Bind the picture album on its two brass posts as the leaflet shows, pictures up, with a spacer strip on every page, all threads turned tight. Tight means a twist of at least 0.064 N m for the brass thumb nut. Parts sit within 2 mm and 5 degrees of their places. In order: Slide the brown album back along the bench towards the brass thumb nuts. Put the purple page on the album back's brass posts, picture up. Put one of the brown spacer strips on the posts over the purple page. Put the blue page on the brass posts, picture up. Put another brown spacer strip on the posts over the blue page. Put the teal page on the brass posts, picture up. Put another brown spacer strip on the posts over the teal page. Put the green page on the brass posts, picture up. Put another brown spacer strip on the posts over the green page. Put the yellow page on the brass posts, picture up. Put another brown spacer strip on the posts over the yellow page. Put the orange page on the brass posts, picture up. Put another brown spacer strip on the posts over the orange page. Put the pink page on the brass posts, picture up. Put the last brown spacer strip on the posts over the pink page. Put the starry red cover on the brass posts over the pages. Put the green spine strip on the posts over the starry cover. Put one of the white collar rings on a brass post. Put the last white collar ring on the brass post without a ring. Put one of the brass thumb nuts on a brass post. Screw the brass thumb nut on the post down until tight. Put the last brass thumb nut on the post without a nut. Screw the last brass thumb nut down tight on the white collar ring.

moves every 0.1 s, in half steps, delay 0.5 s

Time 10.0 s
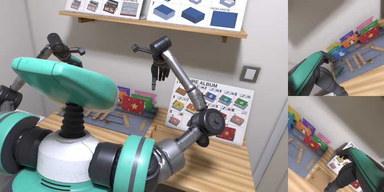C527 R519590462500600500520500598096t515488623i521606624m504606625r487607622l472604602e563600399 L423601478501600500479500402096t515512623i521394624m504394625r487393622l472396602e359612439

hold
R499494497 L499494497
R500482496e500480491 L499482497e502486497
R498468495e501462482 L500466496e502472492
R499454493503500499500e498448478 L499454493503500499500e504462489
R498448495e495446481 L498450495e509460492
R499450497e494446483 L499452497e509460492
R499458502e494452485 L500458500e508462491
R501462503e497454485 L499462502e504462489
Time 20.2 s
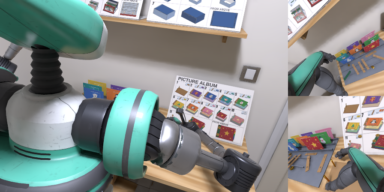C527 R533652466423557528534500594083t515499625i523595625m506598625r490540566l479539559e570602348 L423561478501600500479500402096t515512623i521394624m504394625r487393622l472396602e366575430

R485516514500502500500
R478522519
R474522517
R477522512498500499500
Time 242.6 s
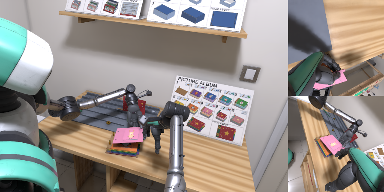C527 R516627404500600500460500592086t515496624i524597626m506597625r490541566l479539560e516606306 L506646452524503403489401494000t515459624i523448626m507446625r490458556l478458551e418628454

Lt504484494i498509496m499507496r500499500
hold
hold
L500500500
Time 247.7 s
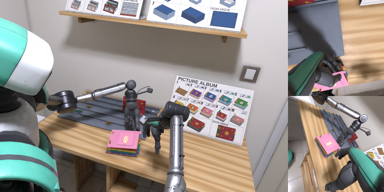C527 R516627404500600500460500592086t515496624i524597626m506597625r490541566l479539560e516606306 L501649457521540411505408460008t515465624i524442626m506441625r490457556l478458551e414623460

L455462592537524496500t501496499i499503499m500503500l500500499
L448476597540528495500t501491496i498506497m500506498r500499498l500500498
L447480598542528494500t502485494i497509496m500509497r500500497l501500497
L449492598547528494500t502485494m500507497r500500497
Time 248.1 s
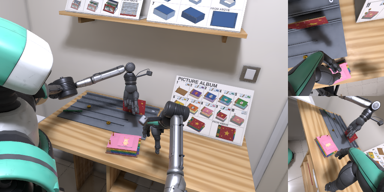C527 R516627404500600500460500592086t516496624i524597626m506597625r490541566l479539560e516606306 L498630468518549415502413450001t515460624i524448626m506441625r490460566l479461560e413608467

L455504596550528494500r500500497l501499497
L460522595555530492500r500500497
L466538593558528491500r500500497l500500498
L468546592559528490500r500500497l500500498
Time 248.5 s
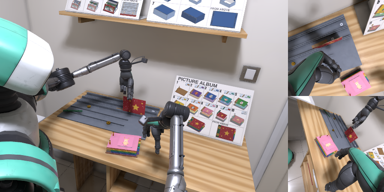C527 R516627404500600500460500592086t516496624i524597626m506597625r490541566l479539560e516606306 L487623488506570429488430430000t514456623i524450625m506445624r490460565l479461558e408599471

L471552587557526489500l500500498
L477562565549522491500r500499497l500499498
L487574539539514492500
L502588505525504496500l500499499
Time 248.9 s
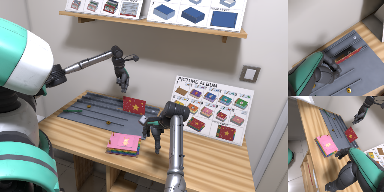C527 R516627404500600500460500592086t515496624i524597626m506597625r490541566l479539560e516606306 L478627510499592460468461413000t514454623i523450625m506446624r490460561l479460555e399596473

L512592479513498498500r499499499l500499499
L513576473505496498500
L509550480503496499500r500498499
L504526489
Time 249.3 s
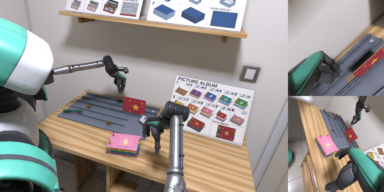C527 R516627404500600500460500592086t516496624i524597626m506597625r490541566l479539560e516606306 L473639528501600496452497412000t514454623i523450625m506446624r490459558l479460552e385595472

hold
hold
hold
L500510500
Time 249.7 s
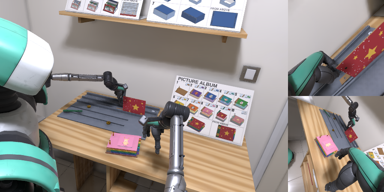C527 R516627404500600500460500592086t515496624i524597626m506597625r490541566l479539560e516606306 L474656525502600505453505412000t514454623i523450625m506446624r490458556l478459551e382598471

L497520501499498497500
L496530502
L496532502500498500500
L499526502
L500514500
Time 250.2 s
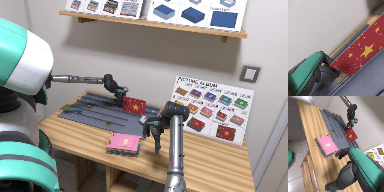C527 R516627404500600500460500592086t516496624i524597626m506597625r490541566l479539560e516606306 L475658525502600505454505412000t514454623i523450625m506446624r490457556l478459551e383599471

L498508499
hold
hold
L489508503
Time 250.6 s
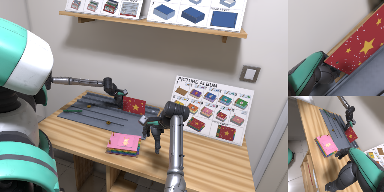C527 R516627404500600500460500592086t516496624i524597626m506597625r490541566l479539560e516606306 L474663525503600505455505411000t514454623i523450625m506446624r490457556l478459551e383601470

L475508507
L458508513
L444508519
L434508520
L430508522
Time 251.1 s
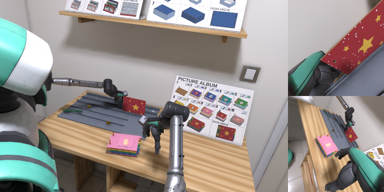C527 R516627404500600500460500592086t515496624i524597626m506597625r490541566l479539560e516606306 L474664525503600505455506411000t514455623i523450625m506446624r490457556l478459551e383602470

L430508522
L430506522
L428506521
L430506522
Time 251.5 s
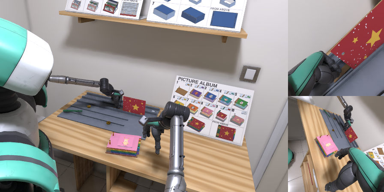C527 R516627404500600500460500592086t515496624i524597626m506597625r490541566l479539560e516606306 L468664527503600505455506411000t514454623i523450625m506446624r490457556l478459551e378597470

L431506521
L431506521
L430506522
L430506522
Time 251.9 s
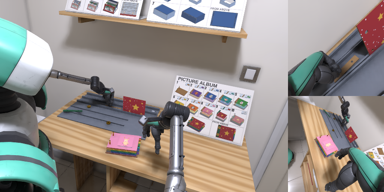C527 R516627404500600500460500592086t516496624i524597626m506597625r490541566l479539560e516606306 L454665532503600505455506411000t514454623i523450625m506446624r490457556l478459551e371588469

L431506521
L431506521
L433504522
L433504522
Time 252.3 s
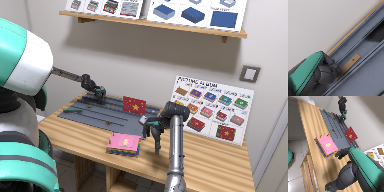C527 R516627404500600500460500592086t516496624i524597626m506597625r490541566l479539560e516606306 L440665536503600505455506411000t514455623i523450625m506446624r490457556l478459551e366579467

L430504522
L431504521
L433504522
L436504519
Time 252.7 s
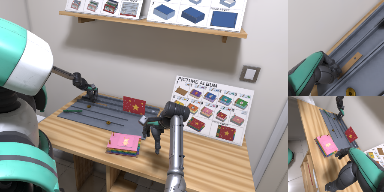C527 R516627404500600500460500592086t516496624i524597626m506597625r490541566l479539560e516606306 L426665541503600505455506411000t514455623i523450625m506447623r490457556l478459551e364572465

L445504515
L458502513
L474490509
L489478503
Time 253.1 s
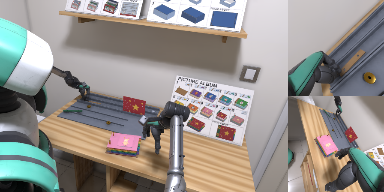C527 R516627404500600500460500592086t516496624i524597626m506597625r490541566l479539560e516606306 L412665545503600505455506411000t514455623i523450625m506447623r490457556l478459551e363569464

L496472500
L498476499
L500484500
hold
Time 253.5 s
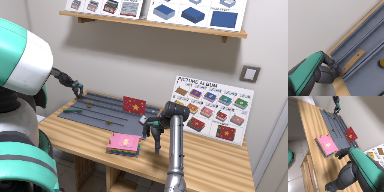C527 R516627404500600500460500592086t516496624i524597626m506597625r490541566l479539560e516606306 L401665549503600505455506411000t514454623i523450625m506446624r490457556l478459551e359571462

hold
hold
L513488493
L529478489
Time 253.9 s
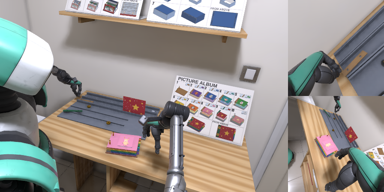C527 R516627404500600500460500592086t515496624i524597626m506597625r490541566l479539560e516606306 L400660549503600505455505411000t514454623i523450625m506446624r490457556l478459551e358569461

L550478485500502500500
L566488480500502500500
L561504482
L545514486
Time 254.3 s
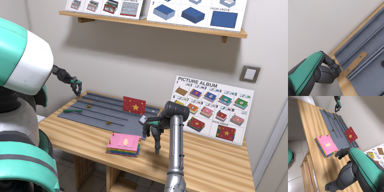C527 R516627405500600500460500592086t516496624i524597626m506597625r490541566l479539560e516606306 L400659549503600505455505411000t514454623i523450625m506446624r490457556l478459551e358568461

L523512492
hold
hold
hold
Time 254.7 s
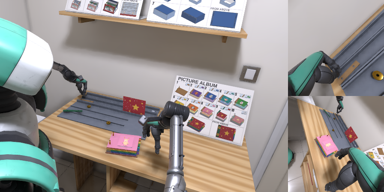C527 R516627404500600500460500592086t516496624i524597626m506597625r490541566l479539560e516606306 L411656545502600505454505411000t514454623i523450625m506446624r490457556l478459551e361564461

L500510500
L500520500
L498532499502498501500
L498536499
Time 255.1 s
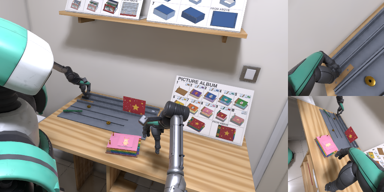C527 R516627404500600500460500592086t516496624i524597626m506597625r490541566l479539560e516606306 L415658544503600504454505411000t514454623i523450625m506446624r490457556l478459551e364563463

L500526500
L500512500
L498508499
hold
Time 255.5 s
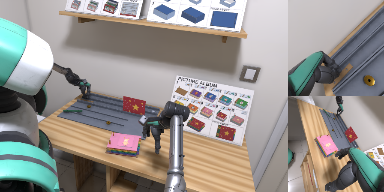C527 R516627404500600500460500592086t515496624i524597626m506597625r490541566l479539560e516606306 L415661544503600505454505411000t514454623i523450625m506446624r490457556l478459551e365564464

hold
L492508502
L483508506
L468508512
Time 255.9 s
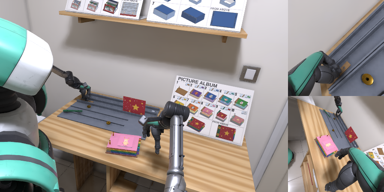C527 R516627404500600500460500592086t515496624i524597626m506597625r490541566l479539560e516606306 L415665544502600506455506411000t514454623i523450625m506446624r490457556l478459551e366567465

L460506514
L460504514
L469500510
L481490505
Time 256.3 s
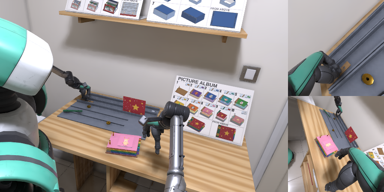C527 R516627404500600500460500592086t516496624i524597626m506597625r490541566l479539560e516606306 L415665544503600506455506411000t514454623i523450625m506446624r490457556l478459551e366567465

L492478502
L500472500
L501476498
hold
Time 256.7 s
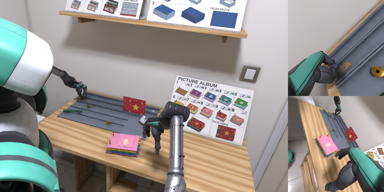C527 R516627404500600500460500592086t516496624i524597626m506597625r490541566l479539560e516606306 L408665547503600506455506411000t514454623i523450625m506447623r490457556l478459551e364567464

L500496500
L500500500
hold
Lt503488495m499503498
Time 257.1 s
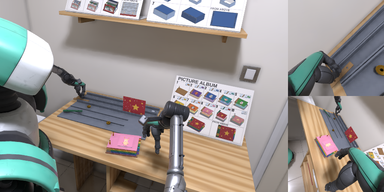C527 R516627404500600500460500592086t515496624i524597626m506597625r490541566l479539560e516606306 L406661547502600506455506411000t514454623i523450625m506446624r490457556l478459551e362566463

Lt502495498i500499500m499504498
Lt501515504i501482504m499511485r499501501
Lt499535505i499460503m499512468r500503503l500501501
Lt497549501i493456499m501507459r500502506l501501503
Lt501539497i494469496m501499469r500501508l500501505
Lt502524495i494482495l500501504
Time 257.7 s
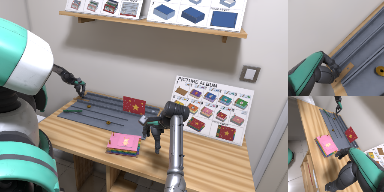C527 R516627404500600500460500592086t515496624i524597626m506597625r490541566l479539560e516606306 L406660547502600505455506411000t514454623i523450625m506446623r490457556l478459551e362565462

Lt502512497i497489497r500500504
Ll500500502
hold
Li499499500l500500502
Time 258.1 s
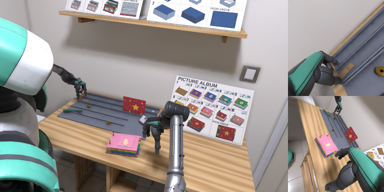C527 R516627404500600500460500592086t516496624i524597626m506597625r490541566l479539560e516606306 L406660547502600505455506411036t513487628i522412629m505459590r490460559l478459552e362565462

hold
Ll501500501
L500496500500498500500t500497501i500502501l501501501
L495482502498494499500t500492501i500507501
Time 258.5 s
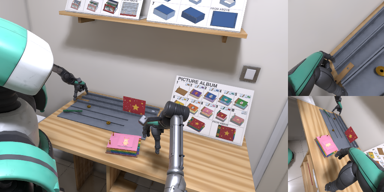C527 R516627404500600500460500592086t516496624i524597626m506597625r490541566l479539560e516606306 L406660547502600505455506411071t515512623i516395624m506456575r490460566l478460557e362565462

L487464502498488499500t500489501i500512501
L479440504501478498500t500488500i500513498
L474428506501472498500t500490497i500512491
L475458507498474499500t500489491i501512484
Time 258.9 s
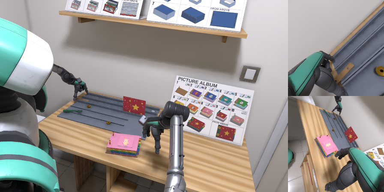C527 R516627404500600500460500592086t516496624i524597626m506597625r490541566l479539560e516606306 L406660547502600505455506411071t515513623i515396624m506456575r490460566l478460559e362565462

L481504505496482500500t501488483i501510485
L485554506495490502500t500491486i501510492e520522521
L491584504494496503500t501490491i501509498e520544530
L494576503495500504500t501490497i501504500e513546526
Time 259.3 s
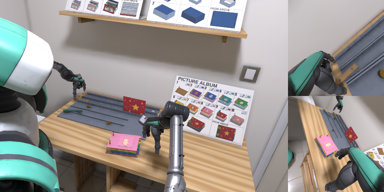C527 R516627405500600500460500592086t516496624i524597626m506597625r490541566l479539560e516606306 L404653548502600505464506407053t515501624i515409625m506456575r490460566l479461559e363558461

L496548502t500499499i500502499m500500499e507532516
L497520501500500500500t500498499i501504498m500500498r500500498l500499499e503516506
Lt500499500i500501500m500500499r499500500l500499500
L500498500i500500501m500500501r500500501
